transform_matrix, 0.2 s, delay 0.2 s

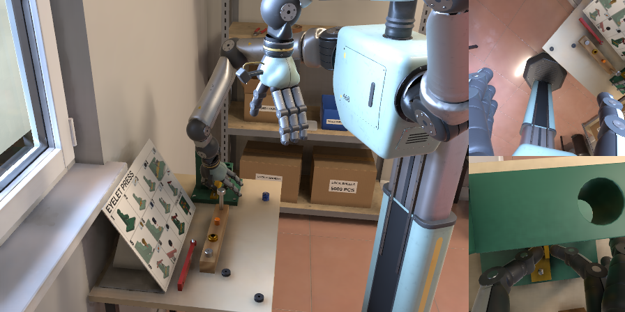R 379 -447 43, -25 -34 -91, -90 43 8, 7, tips 0 -13 143, 23 80 145, 0 11 146, -23 80 145. L 402 111 543, 1 0 -100, 24 -97 0, 126, tips 0 76 145, 23 -74 147, 0 -74 147, -23 -74 147. Base. Camera 746 970 944, -26 -85 -47, -96 28 1
right matrix: -0.366 -0.897 -0.246 0.379 -0.836 0.433 -0.337 -0.447 0.409 0.083 -0.909 0.043; gripper: 0.007; thumb: 0.000 -0.013 0.143; index: 0.023 0.080 0.145; middle: 0.000 0.011 0.146; ring: -0.023 0.080 0.145
left matrix: 0.970 0.241 0.007 0.402 0.241 -0.970 -0.001 0.111 0.006 0.003 -1.000 0.543; gripper: 0.126; thumb: 0.000 0.076 0.145; index: 0.023 -0.074 0.147; middle: 0.000 -0.074 0.147; ring: -0.023 -0.074 0.147
base: 0.000 0.000 0.000

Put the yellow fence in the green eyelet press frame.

right matrix: -0.366 -0.897 -0.246 0.379 -0.836 0.433 -0.337 -0.447 0.409 0.082 -0.909 0.043; gripper: 0.025; thumb: 0.000 -0.026 0.146; index: 0.023 0.100 0.131; middle: 0.000 0.017 0.146; ring: -0.023 0.100 0.131
left matrix: 0.970 0.241 0.007 0.402 0.241 -0.970 -0.002 0.111 0.006 0.003 -1.000 0.543
